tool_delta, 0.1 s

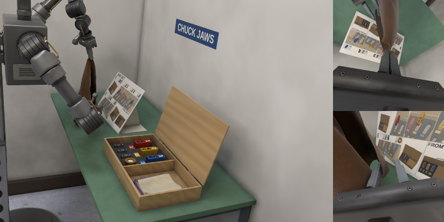R -326 744 1903, 15 24 96, 99 0 -16, 32. L -383 453 1932, 18 94 30, -71 -9 70, 2. Base. Camera 880, 4 35 93, 99 -12 0

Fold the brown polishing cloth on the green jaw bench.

R500496500500500500468 L500500500500500500498 B500500500
